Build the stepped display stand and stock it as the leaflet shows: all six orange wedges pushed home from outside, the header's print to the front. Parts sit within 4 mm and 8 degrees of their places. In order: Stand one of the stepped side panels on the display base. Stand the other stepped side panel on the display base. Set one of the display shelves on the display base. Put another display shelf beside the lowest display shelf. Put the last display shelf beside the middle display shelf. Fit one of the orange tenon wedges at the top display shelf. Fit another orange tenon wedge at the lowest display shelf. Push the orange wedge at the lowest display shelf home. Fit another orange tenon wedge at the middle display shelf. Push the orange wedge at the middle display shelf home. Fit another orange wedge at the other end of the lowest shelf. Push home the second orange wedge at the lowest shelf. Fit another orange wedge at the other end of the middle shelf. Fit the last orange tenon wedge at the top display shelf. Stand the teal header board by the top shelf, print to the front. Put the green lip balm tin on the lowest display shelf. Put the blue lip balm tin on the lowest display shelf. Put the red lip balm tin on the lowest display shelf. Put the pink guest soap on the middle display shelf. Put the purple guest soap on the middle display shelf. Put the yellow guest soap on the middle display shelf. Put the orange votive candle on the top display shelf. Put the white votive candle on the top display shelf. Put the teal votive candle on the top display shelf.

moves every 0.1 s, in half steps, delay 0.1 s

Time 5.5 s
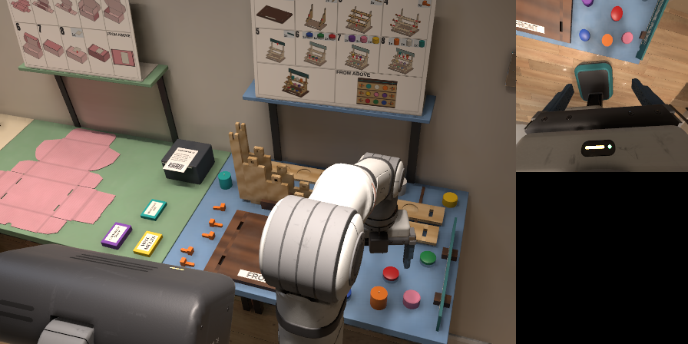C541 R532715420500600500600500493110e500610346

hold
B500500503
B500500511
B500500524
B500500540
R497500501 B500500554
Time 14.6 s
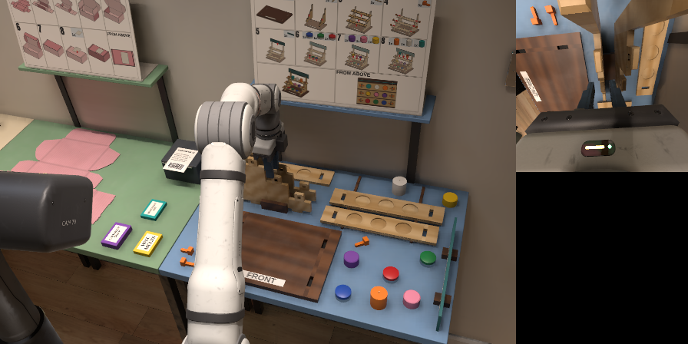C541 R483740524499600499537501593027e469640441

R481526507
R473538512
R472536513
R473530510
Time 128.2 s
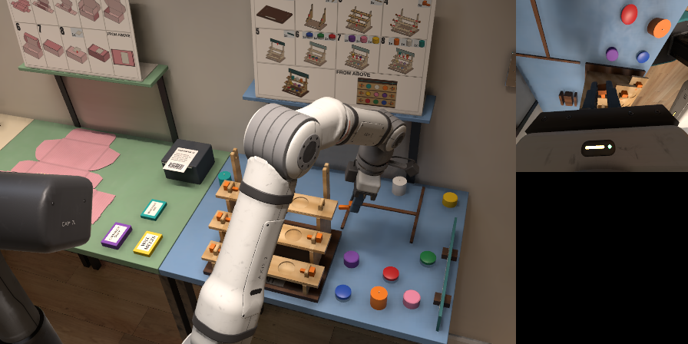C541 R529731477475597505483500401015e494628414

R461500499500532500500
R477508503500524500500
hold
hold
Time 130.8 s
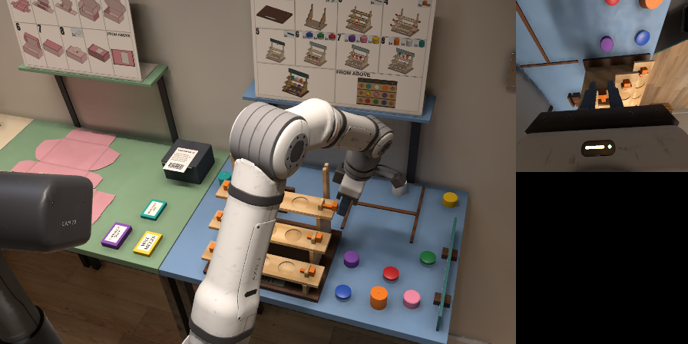C541 R524732476477597510462500407021e489624410

hold
R500500500500500500486
hold
hold
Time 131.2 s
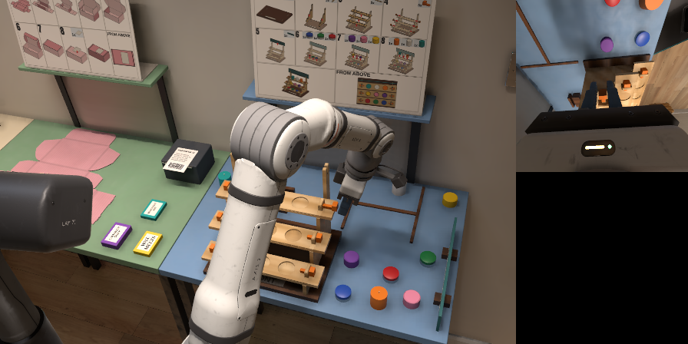C541 R524732476477597510462500407013e489624410

hold
R497498501
R489500504
R481500507
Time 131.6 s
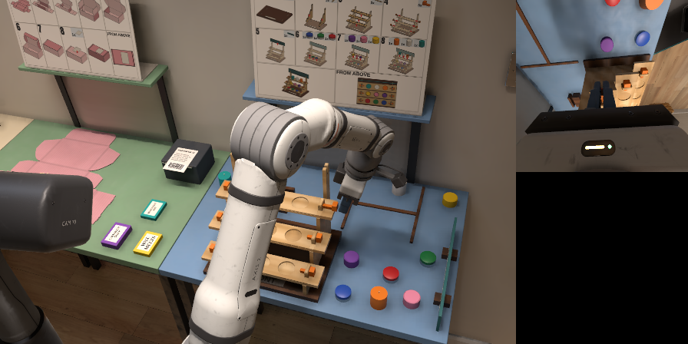C541 R524732476477597510462500407004e489624410

R476500509
R475498511
R478498510
R484500506
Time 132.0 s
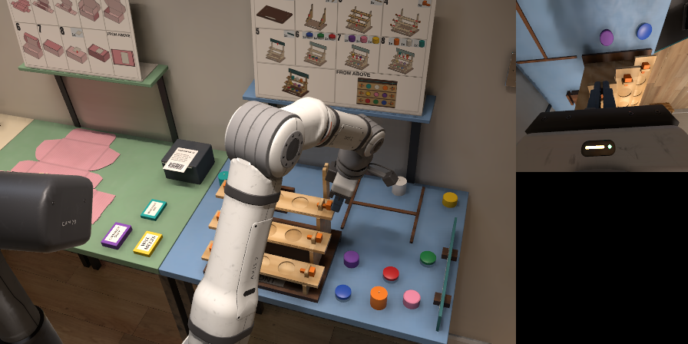C541 R519732478477597510462500407004e487623410

R492500503
hold
hold
hold
R506484496
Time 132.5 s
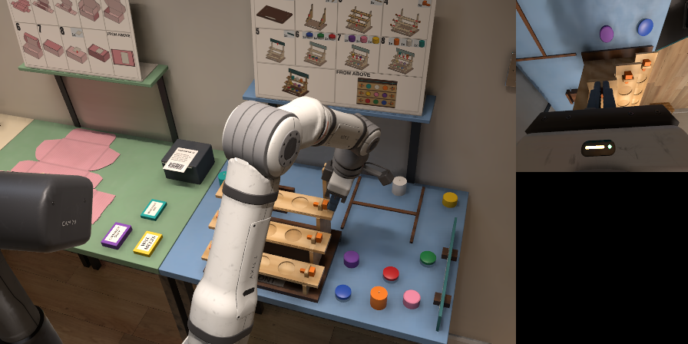C541 R518732479477597510462500407004e486623411

R514468493500504500500
R525464489499520497500
R537476486498538495500
R560486479496550494500
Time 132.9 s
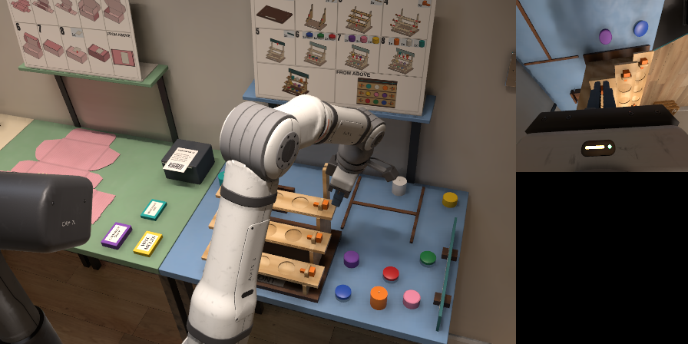C541 R521726477479597511455500411004e486622408

R580494469494554493520
R595506462493556492500
R597518461493556492500
R596530463492556494500
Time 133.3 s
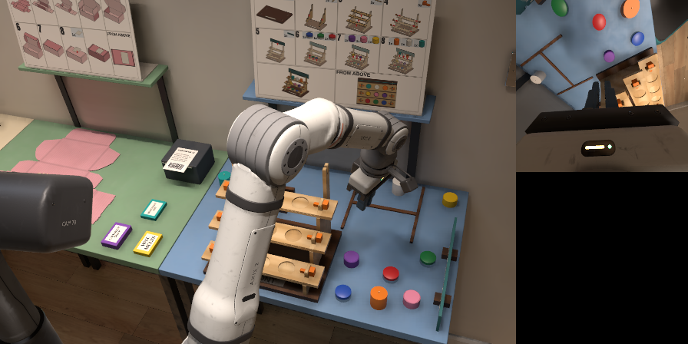C541 R537726471488598514425500434014e489621405

R593538461492556494500
R590542462491556496500
R587544463491554496500
R587548463491554496500
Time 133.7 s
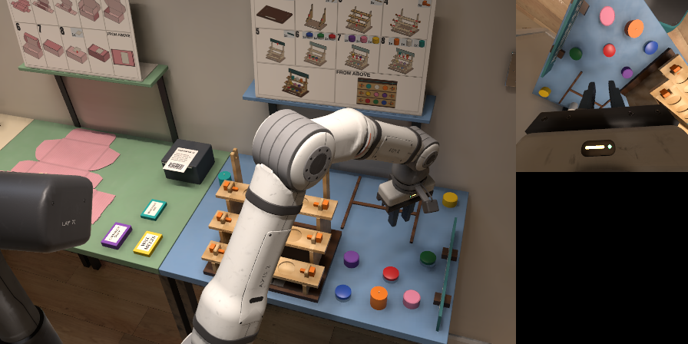C541 R556734464496599511405499468024e497625405

R586554462490556498500
R583560463492556498500
R578566465491554500500
R564562472491550500500
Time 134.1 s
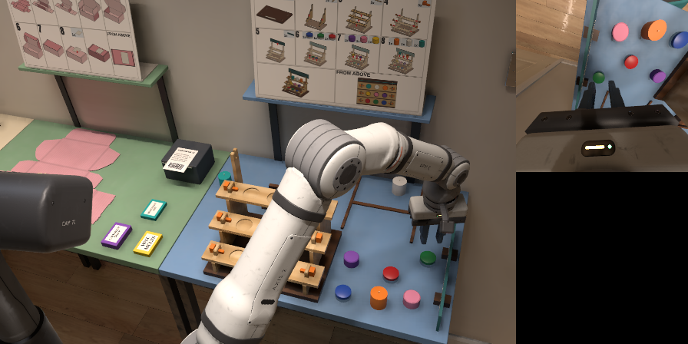C541 R573745456500600506400499506024e509633408

R545552479491546500500
R526534488494534499500
R511520494496524500500
R505508498498512499500
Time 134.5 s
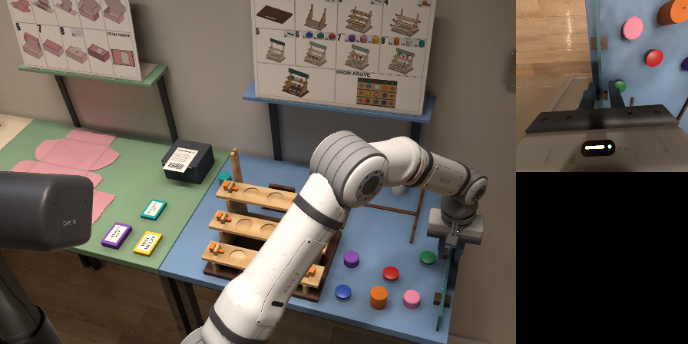C541 R581754453500600500406500534024e518641410

R500502500
hold
hold
hold
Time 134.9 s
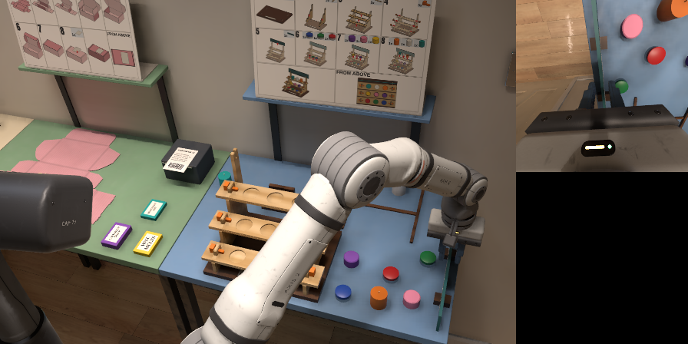C541 R581755453500600500407500537024e518642411

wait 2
R500512500
R500526500
R500538500
R502538501
R500532500
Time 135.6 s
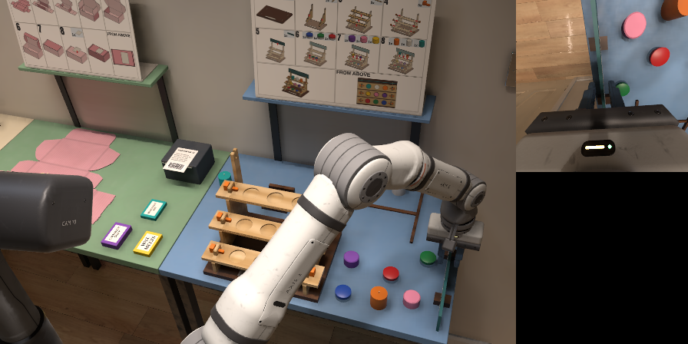C541 R581759453500600500407500537024e520644412

R500522500
R500510500
hold
hold
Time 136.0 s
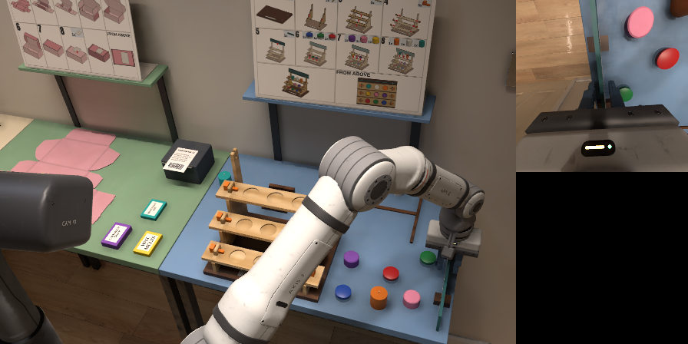C541 R581764453500600500407500537024e522647413

R500500500500500500476
hold
hold
hold
hold
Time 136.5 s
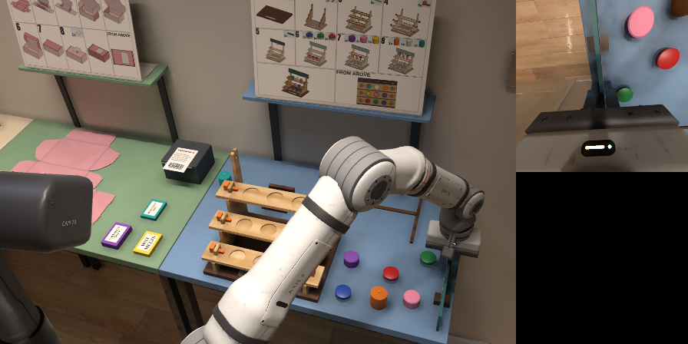C541 R581764453500600500407500537008e522647413

hold
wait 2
R500494500
R500482500
R500468500
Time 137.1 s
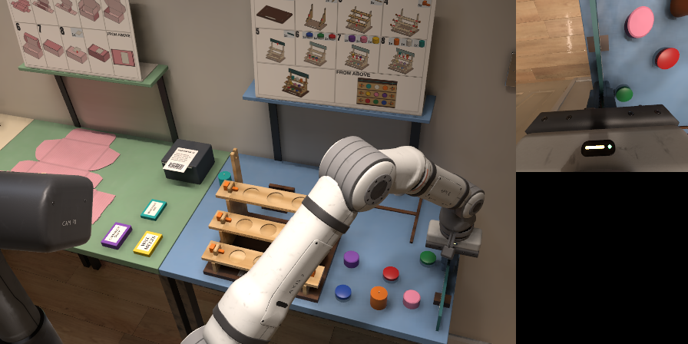C541 R581764453500600500407500537005e521646413

R500458500
R500460500
R500470500
R500482500
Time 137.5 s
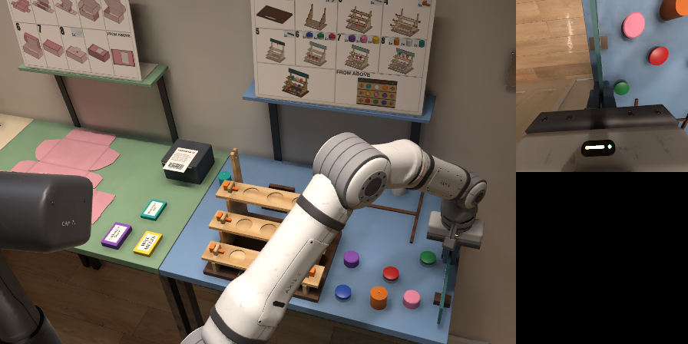C541 R581756453500600500407500537005e519643411

R500492500
hold
hold
hold
R493488497500488500500
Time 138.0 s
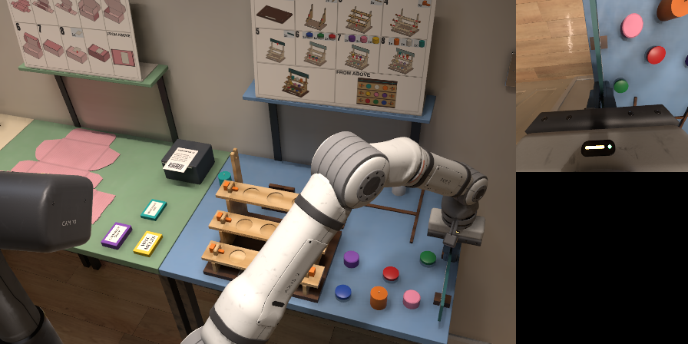C541 R581755453500600500407500537005e518642411

R482472496500476500500
R461446493503464499500
R441430490503456499500
R423422486502450501500
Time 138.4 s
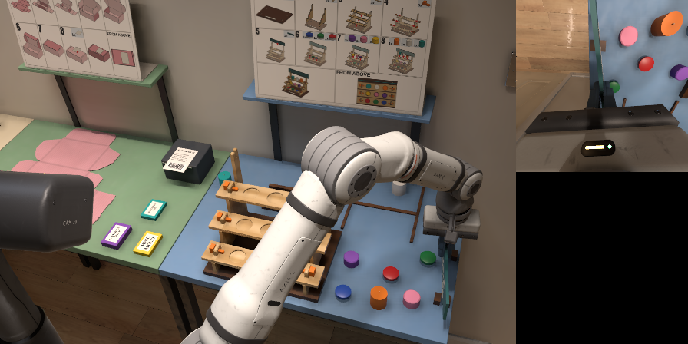C541 R576748452501600501402500520005e515638409

R412424486500448500500
R407430488499450502500
R400434492499450502500
R400436498499450502500
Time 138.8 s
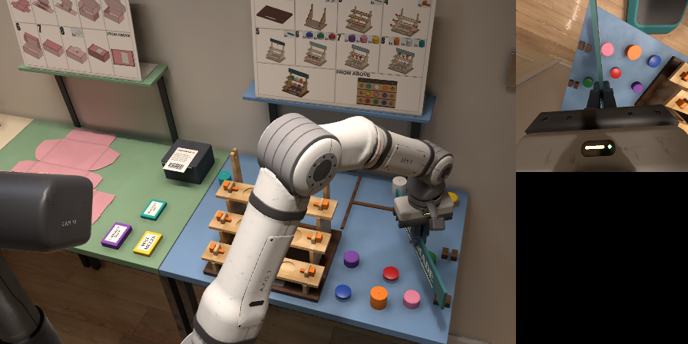C541 R559733449500600501401501485005e499625402

R401434505500450500500
R405432516501452503500
R407432525503456503500
R410438542503460503500
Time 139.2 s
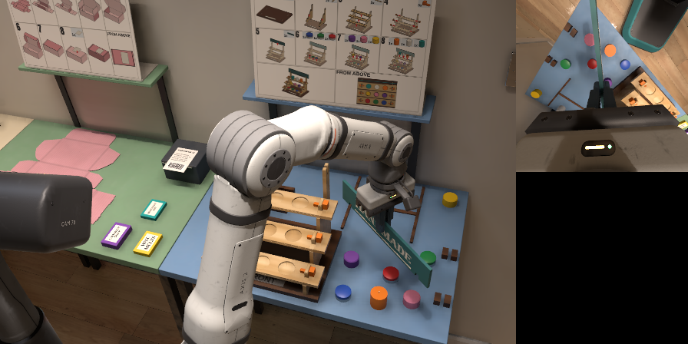C541 R539720451500600502412501452005e483616394

R411442554503462503500
R416450567503466503500
R419456575501472503500
R421464580501476503500
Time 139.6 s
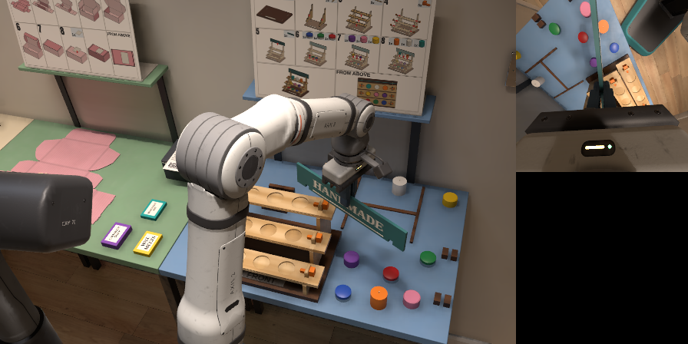C541 R522709462498600503427501432005e473613391

R423470586499476502500
R426476589500478500500
R427478592500480500500
R425482591500480500500
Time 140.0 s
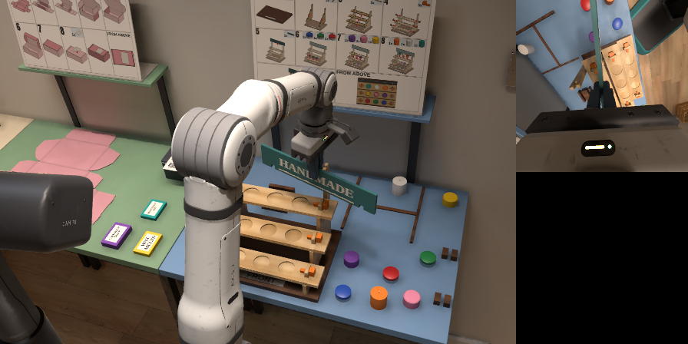C541 R507703479497600502439500421005e470614397

R428484590499478497500
R435488584499476497500
R443492577499474497500
R460498554499476497500
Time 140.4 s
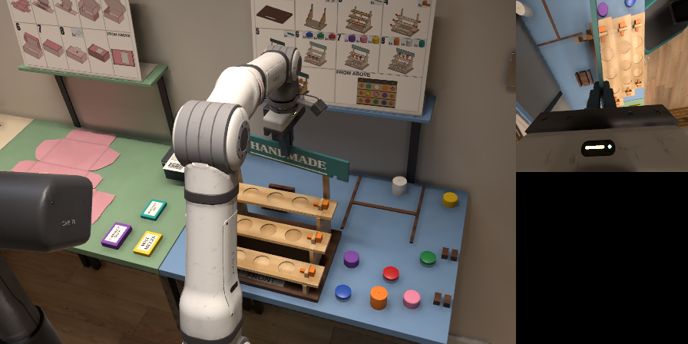C541 R493700496499600501452500412005e469618408

R478502529499480497500
R493502510
R498500504500496500500
hold
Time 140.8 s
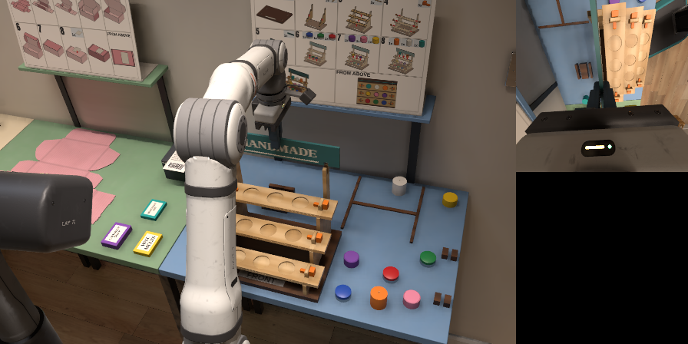C541 R488700502500600500462500407005e467620414

R500500500
hold
hold
hold
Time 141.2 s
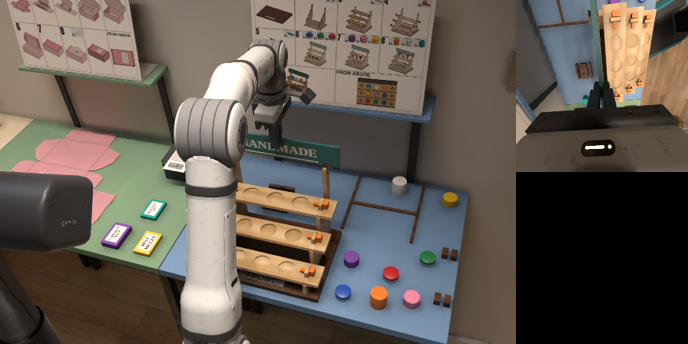C541 R488700502500600500463500407005e467621414

R500512500501500498500
R500526500
R500530500
R500524500
R500514500
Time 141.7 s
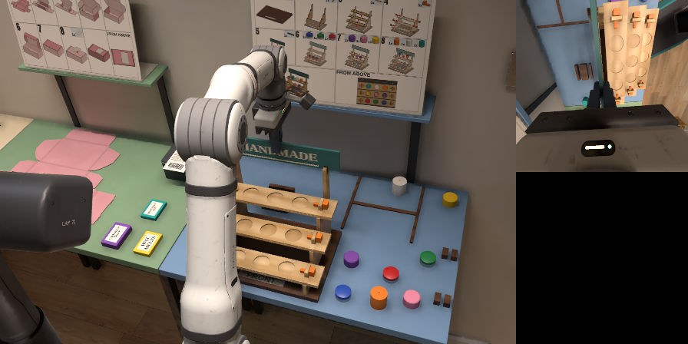C541 R488704502501600500463500407005e467621415

hold
hold
hold
R500506500
R500512500
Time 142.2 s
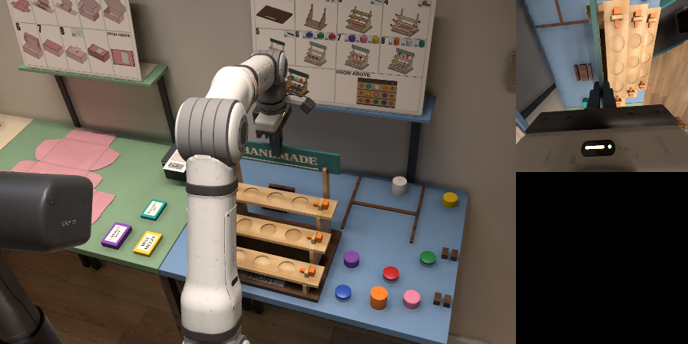C541 R488706502501600500463500407005e468621415

R500518500
R500516500
R500514500
hold
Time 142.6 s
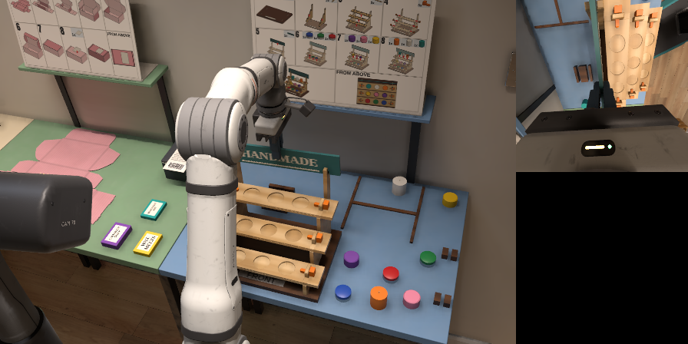C541 R488708502502600500463501407005e468622416

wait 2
R500502500500500504500
R500494500502500505500
R500488500502500505500
R500484500504500506500
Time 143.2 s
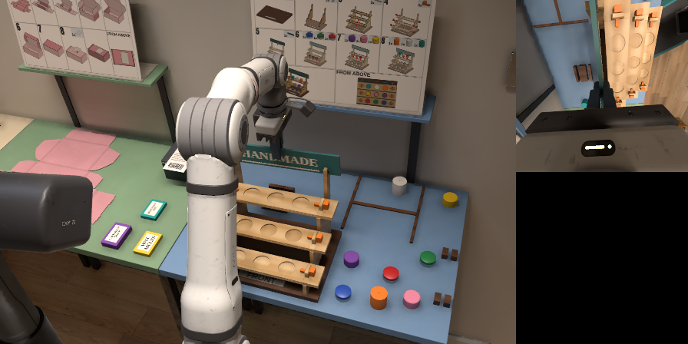C541 R488708502500600500463500407005e468622416

hold
hold
hold
R499506502
